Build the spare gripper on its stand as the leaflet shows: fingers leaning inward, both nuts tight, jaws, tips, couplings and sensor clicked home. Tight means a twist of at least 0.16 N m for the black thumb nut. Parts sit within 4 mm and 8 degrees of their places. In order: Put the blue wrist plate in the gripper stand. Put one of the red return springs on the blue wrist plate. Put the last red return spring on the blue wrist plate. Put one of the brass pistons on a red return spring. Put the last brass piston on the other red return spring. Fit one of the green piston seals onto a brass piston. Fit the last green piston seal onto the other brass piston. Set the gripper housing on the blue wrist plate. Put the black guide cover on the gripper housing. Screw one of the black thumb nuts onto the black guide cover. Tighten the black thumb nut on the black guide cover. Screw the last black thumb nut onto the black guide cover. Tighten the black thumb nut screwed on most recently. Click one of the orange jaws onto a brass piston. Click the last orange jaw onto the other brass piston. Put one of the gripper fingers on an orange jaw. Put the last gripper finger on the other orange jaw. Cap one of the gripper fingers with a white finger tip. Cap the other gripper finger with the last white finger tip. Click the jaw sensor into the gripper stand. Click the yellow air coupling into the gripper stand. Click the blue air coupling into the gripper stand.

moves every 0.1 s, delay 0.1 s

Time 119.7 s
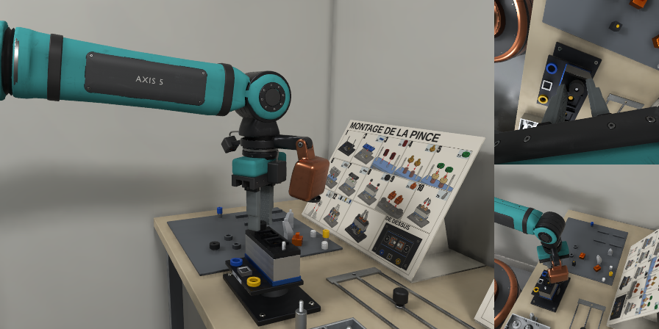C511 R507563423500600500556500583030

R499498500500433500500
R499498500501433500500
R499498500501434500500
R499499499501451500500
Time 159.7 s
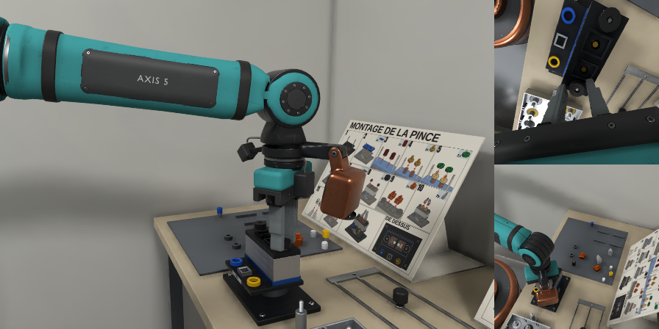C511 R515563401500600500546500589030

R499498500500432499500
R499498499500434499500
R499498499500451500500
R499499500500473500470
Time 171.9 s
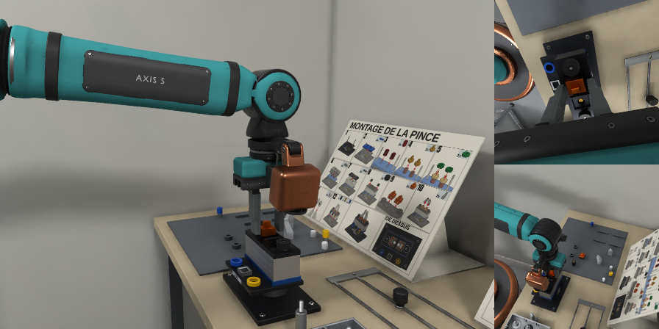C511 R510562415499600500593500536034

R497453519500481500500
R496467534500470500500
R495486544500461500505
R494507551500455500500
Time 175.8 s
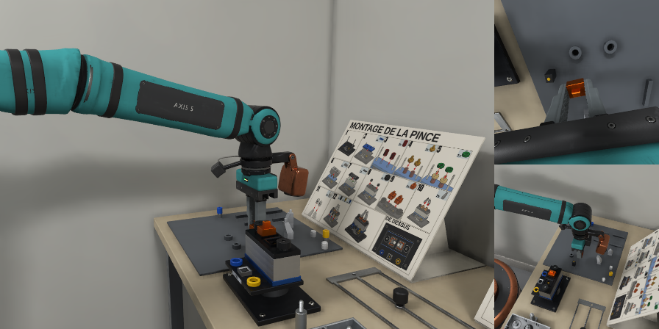C511 R506578461500600500452500588025

R506464447499455500500
R506465446499454500500
R506466445499453500500
R506467445499453500500
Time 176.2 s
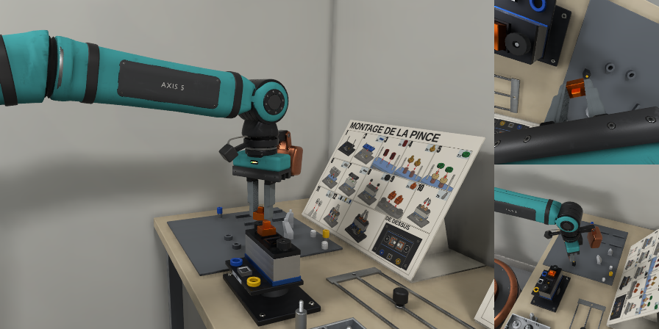C511 R508566445500600501419500558025

R506470444499453500500
R507474443499453500500
R507484441500457500500
R507496442500463500500
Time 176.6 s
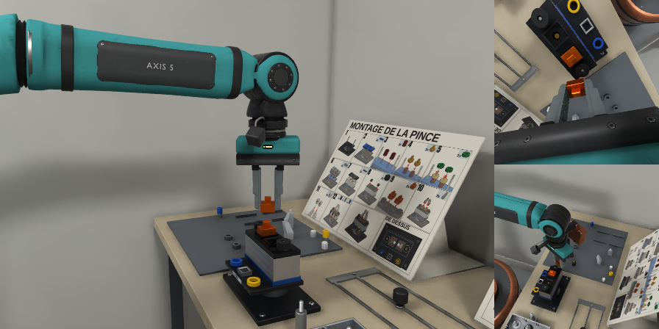C511 R511555424500600500400500499025

R505510456499474500500
R502519474499485500500
R500519489
R500513497
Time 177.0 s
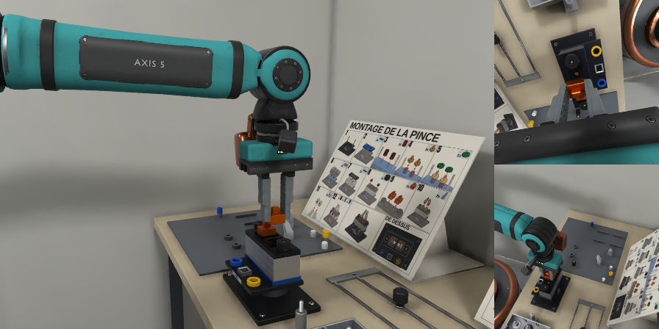C511 R513556408500600501407500464025

R499507499
hold
hold
hold
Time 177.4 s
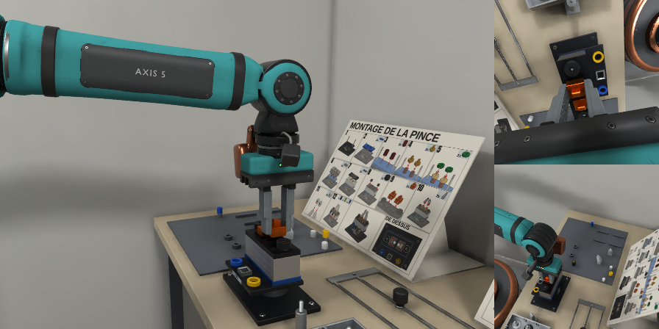C511 R513560407500600500407500463025

R499503500499500500500
R499507501
R499509501
R499508500
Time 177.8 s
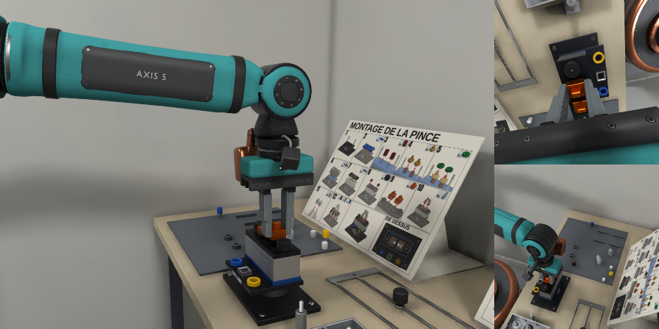C511 R513561407500600500407500463025

R499507499
R499506499
R499504500
R499503500
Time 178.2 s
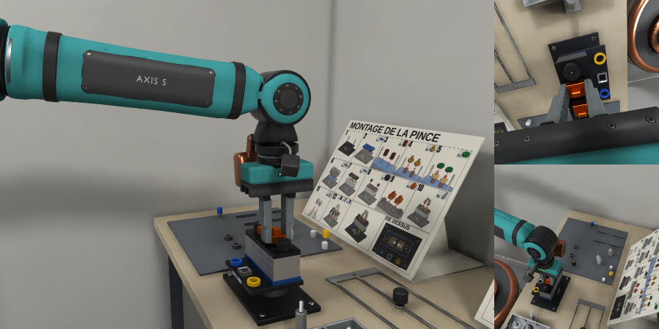C511 R513564407500600500407500463025

R499500500
R499498500
R499497500
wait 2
R499497500500500500515
R499497500500500500509
hold
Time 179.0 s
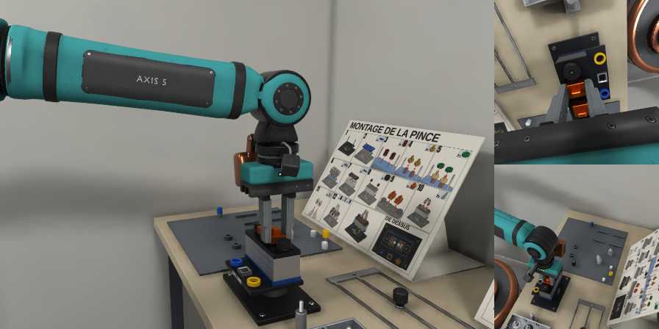C511 R513563407500600500407500463037

hold
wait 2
R499488499
R499477501500499500500
R501464510500495500500
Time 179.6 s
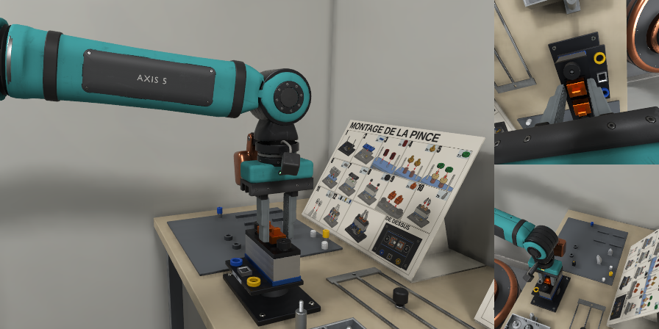C511 R513563407500600500407500463034

R503459522500490500500
R506468538499479500500
R508483550500469500500
R510499558500462500500
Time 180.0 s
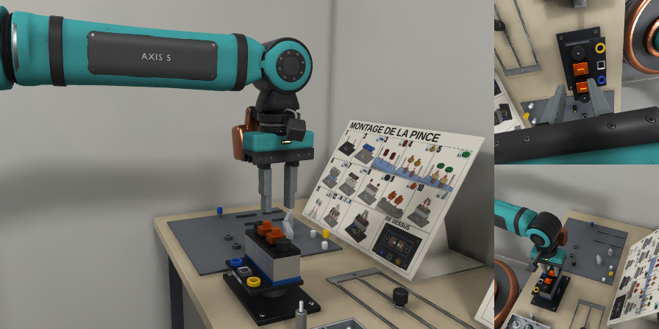C511 R514550414500600499412500452034

R510509561500458500500
R510515561500457500500
R509518560500456500500
R510519559501456500500
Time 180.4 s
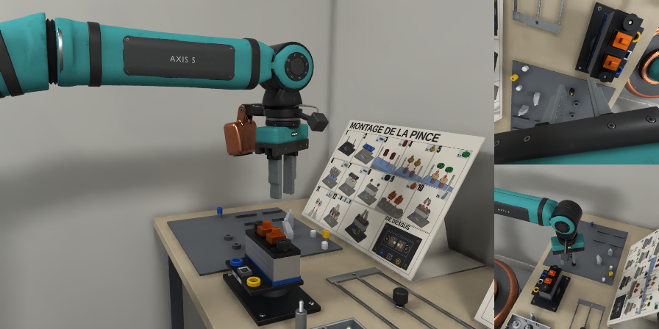C511 R518552434500600499444499417034

R510520558501456500500
R509522557501456501500
R509524556501457500500
R509528553501462500500
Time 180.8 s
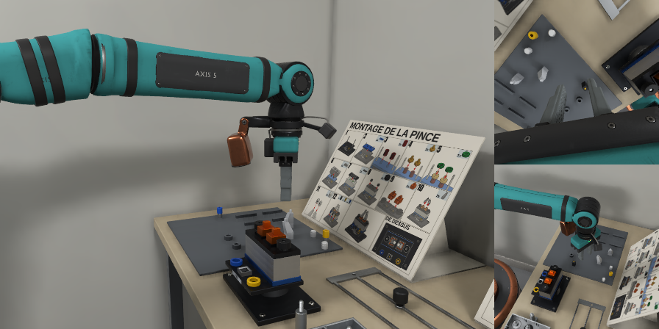C511 R522559454500600499493499400034

R508531548501470500500
R506531535500480500500
R503527521500489500500
R500516509
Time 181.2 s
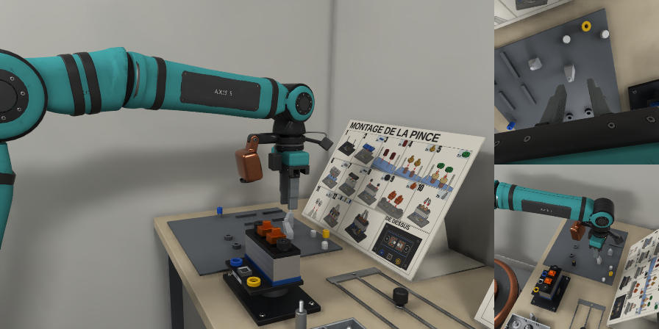C511 R525570471500600499532499405034

hold
R499501500
hold
hold
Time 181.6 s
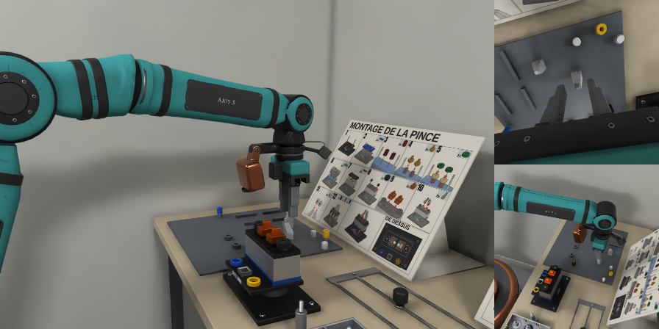C511 R525574473500600499536499407034

hold
R500508500
R500518500
R500529500
R499532499
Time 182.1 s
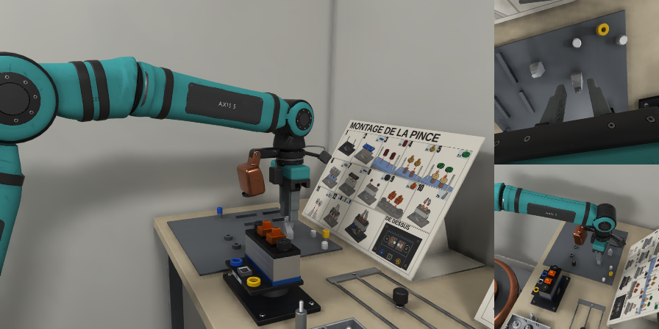C511 R525578474500600500536500407034

R499528499
R499521499
R499511499
hold
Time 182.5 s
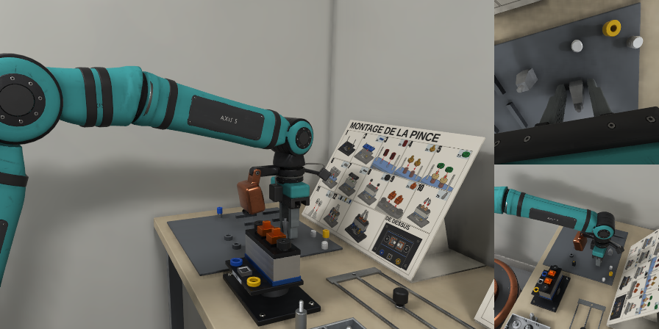C511 R525588474500600500536500407034

hold
hold
R500499499501500500466
hold
hold
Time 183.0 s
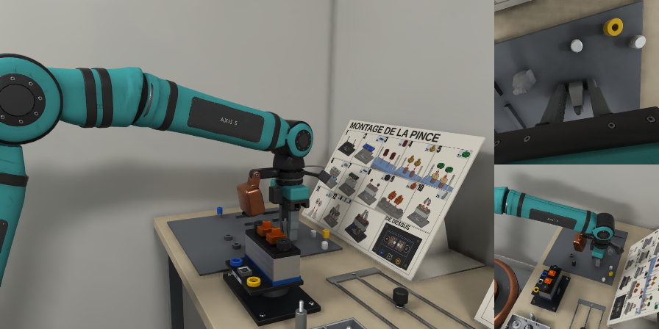C511 R525588473500600500536500407023

R499499500
hold
hold
R499489496500501500500
R498478491500504500500
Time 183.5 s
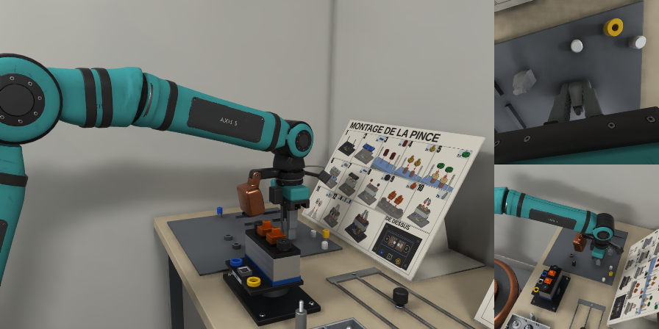C511 R525588473500600500536500407019

R495466478500512500500
R492460464500522500500
R491460451500533500500
R489463444500541500500
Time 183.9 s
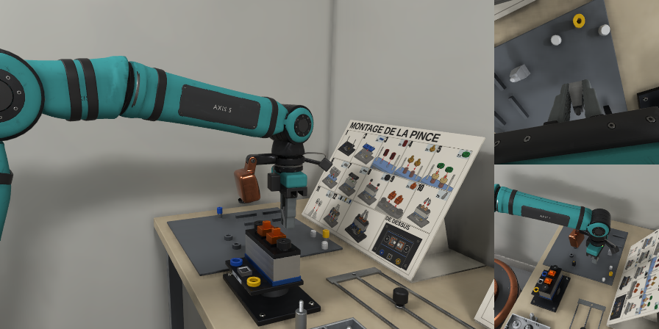C511 R524578465500600500519500402019

R489467441500545500500
R488470440499546500500
R488470439499547500500
R488471439499547500500
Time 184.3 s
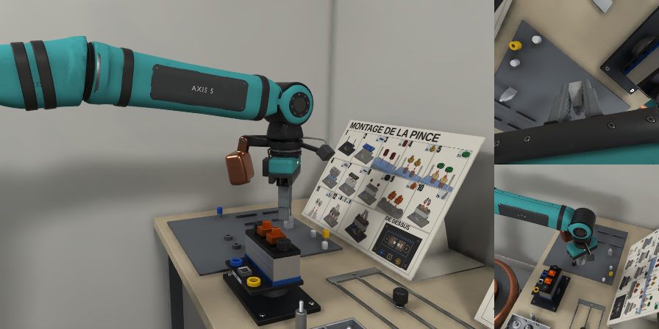C511 R520567445500600500467501406019

R488471439500547500500
R488471439500546500500
R488473439500542500500
R488477441499535500500
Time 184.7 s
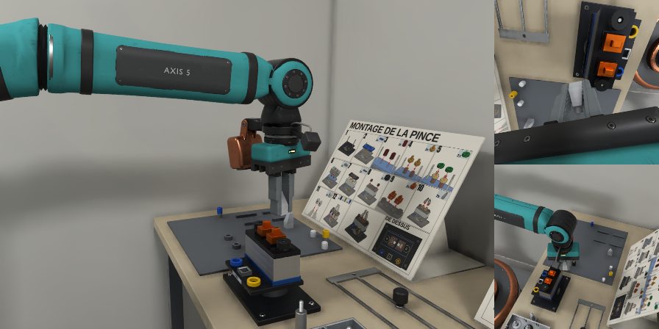C511 R516557424500600501422501438019

R490487451499524500500
R492498465499513500500
R495505480
R497507491
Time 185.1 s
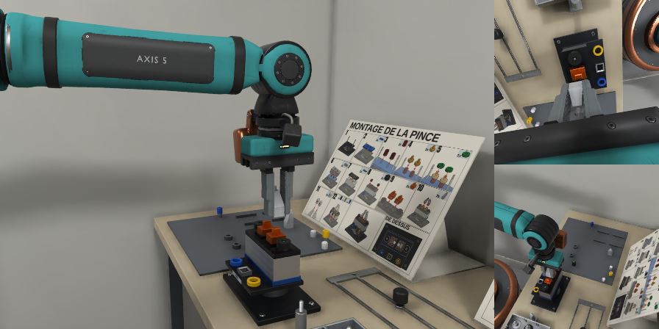C511 R513553409500600500408500462019

R499504497500501500500
R499502500
hold
R499500500
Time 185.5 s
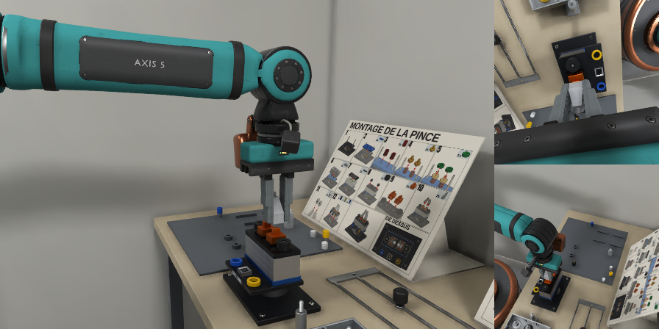C511 R513555407500600500407500463019

hold
hold
R499503500500499500500
R499507500
R499508500
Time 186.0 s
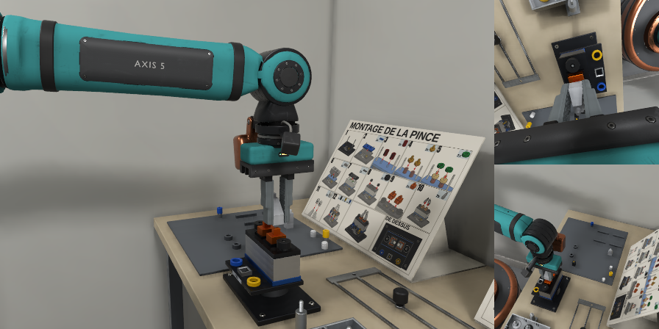C511 R513556407500600500407500462019

R498507500
R498507500
R498508500
R499506500
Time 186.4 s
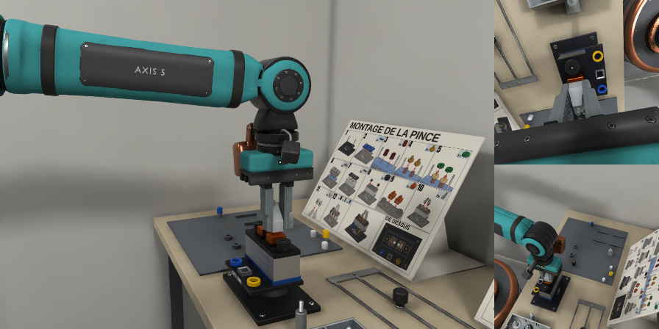C511 R513559407500600500408500462019

hold
hold
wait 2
R499499500500500500515
R499499500500500500509
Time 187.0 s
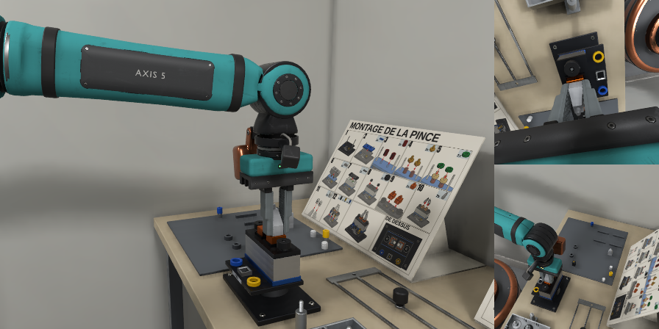C511 R513560407500600500408500462019

hold
hold
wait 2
R499487500
R499473500
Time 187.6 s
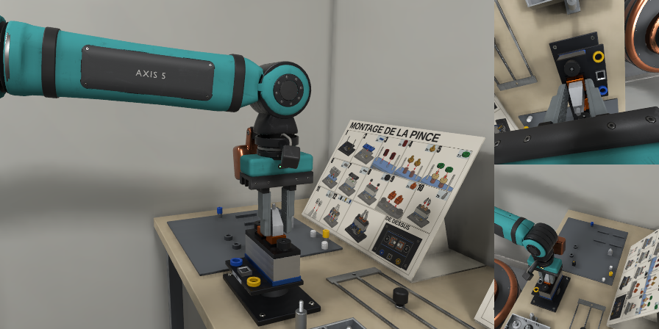C511 R513560407500600500408500462028

R499455501
R500445505
R503447521
R506458538500500500505
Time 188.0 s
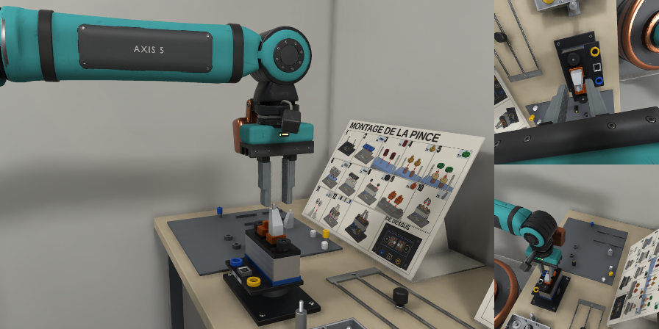C511 R513546409500600500408500462028

R508477554
R509493562500499500500
R509506565
R509514565
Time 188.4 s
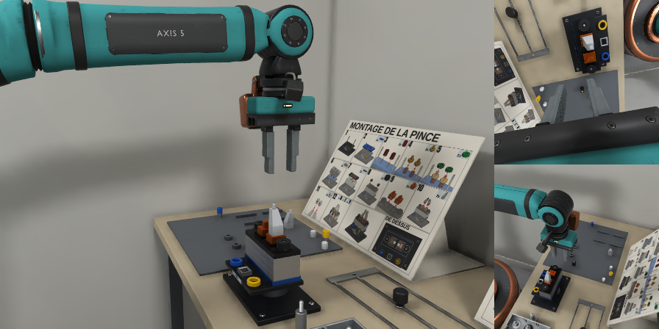C511 R516538426500600500408500461033

R509519565
R510522565
R510524564501499500500
R509525563
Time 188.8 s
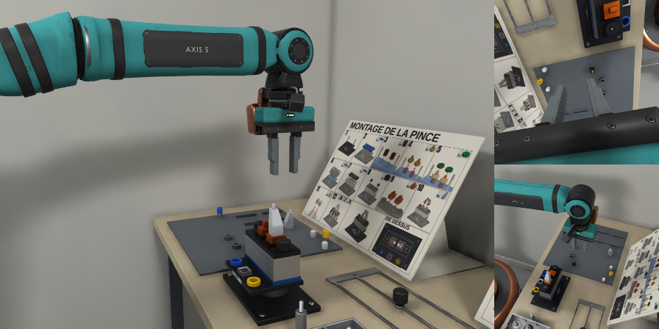C511 R520545448500600499408500461033

R509526562
R509528562500499500500
R509530561
R509532559
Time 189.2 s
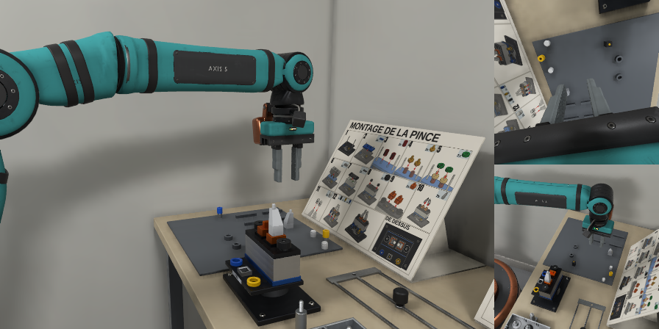C511 R523554470500600499408500460033

R508537554501499500500
R507541547
R505539533
R503532519
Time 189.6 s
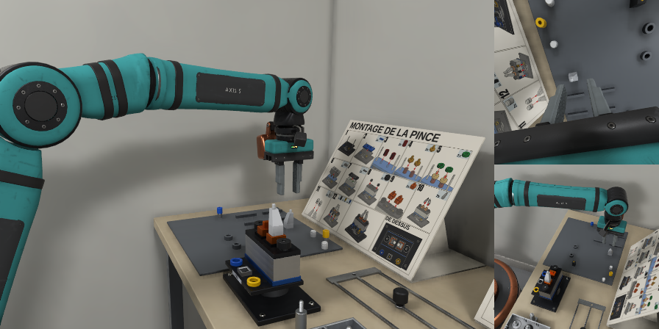C511 R526565486500600499409499459033

R501519507
R500509502
hold
hold
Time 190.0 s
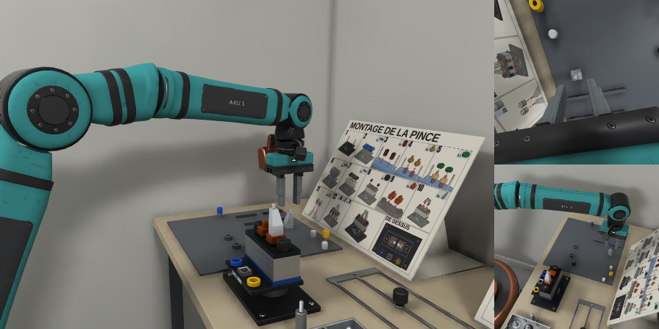C511 R527574491500600500409500459033

hold
R499508499
R499519499
R499529500500501499500
R500533500
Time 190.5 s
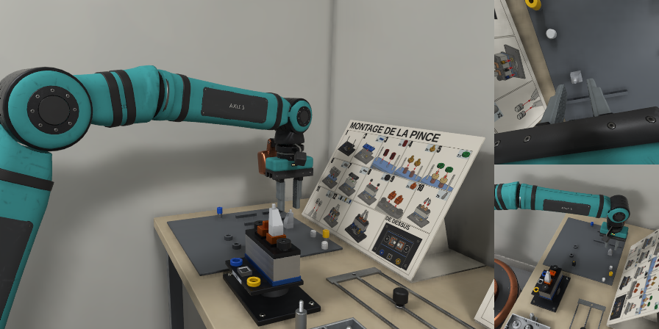C511 R527578492500600500409500459033

R500528499
R499521499
R499511499
hold
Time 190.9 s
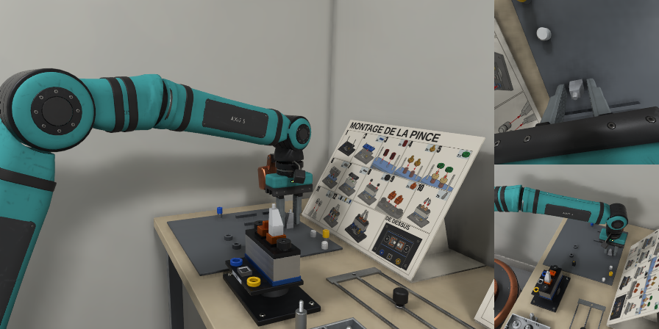C511 R527588492500600500408500460033

hold
hold
R500498499501500500467
hold
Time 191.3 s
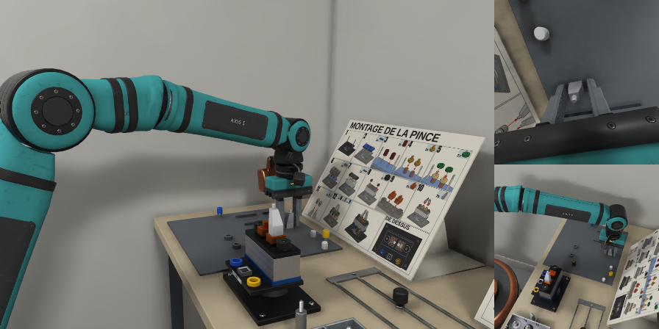C511 R527589492501600500408500460029

hold
hold
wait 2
R498490493
R496481485
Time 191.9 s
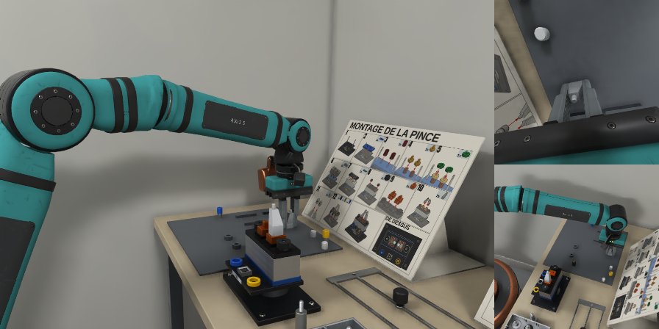C511 R527589492500600500408501460019

R492472469500500500500
R489469455
R487468444
R486468440
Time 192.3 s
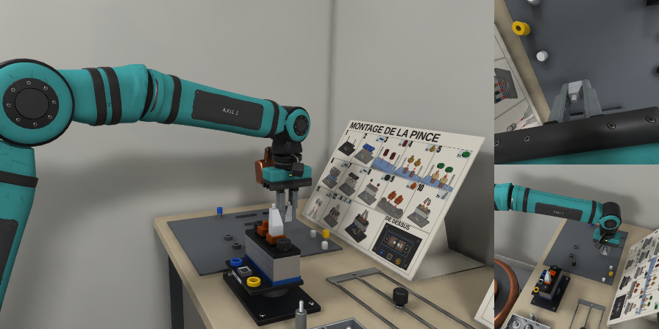C511 R524580481500600501408501460019

R485468440499501500500
R485468439
R485468439
R485467439
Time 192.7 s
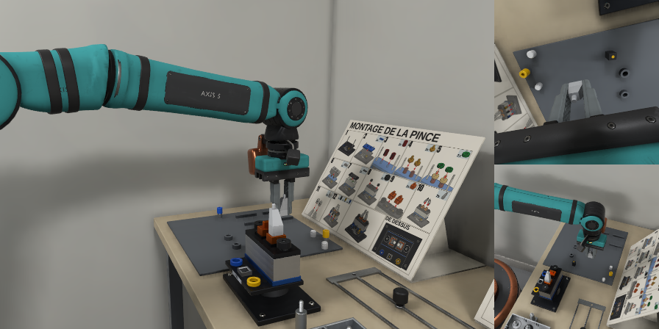C511 R520569460501600501408501461019

R485468439500501500500
R485468439
R485468439
R485468440499501500500
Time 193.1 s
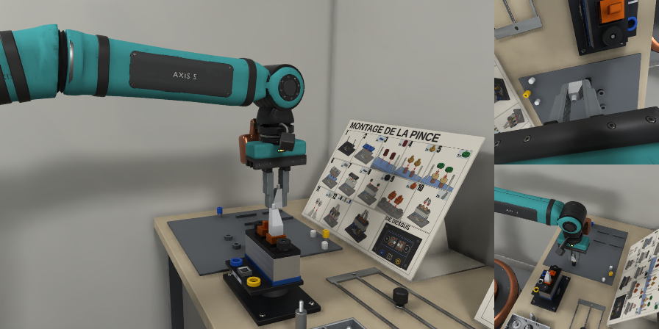C511 R515559439501600501408501461019

R486472440
R486478443
R490496459
R494511478
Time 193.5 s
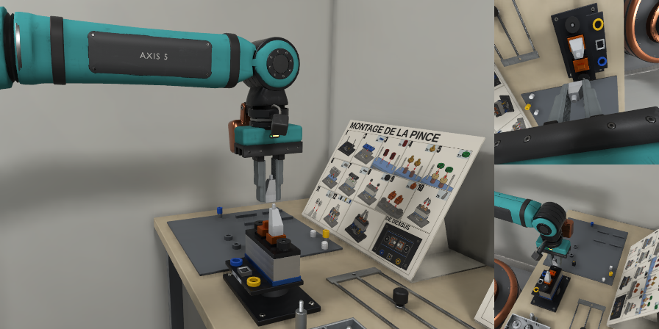C511 R510550420501600501407501462019

R498517493
R499513499
R499507500
R499503500500500500500
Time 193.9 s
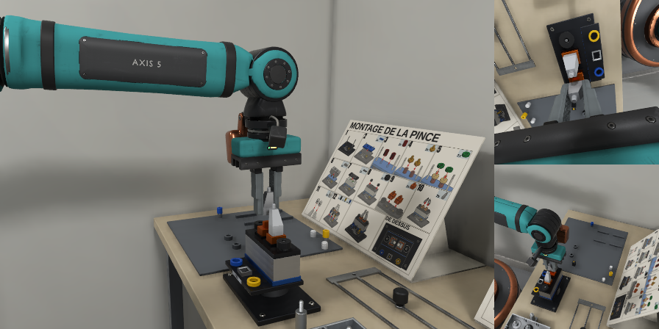C511 R509555416500600500407500462019

hold
hold
hold
R499503500
R499507500
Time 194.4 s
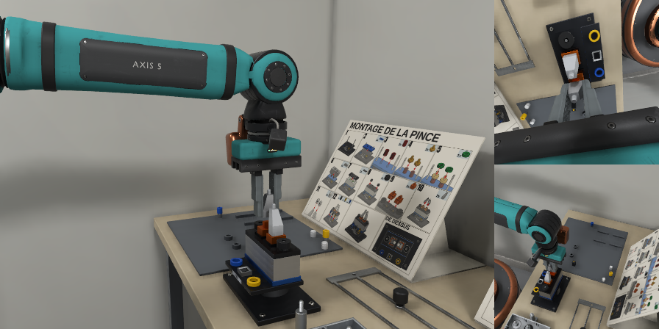C511 R509556416500600500407500462019

R499509500
R499507500
R499507500
R499507500
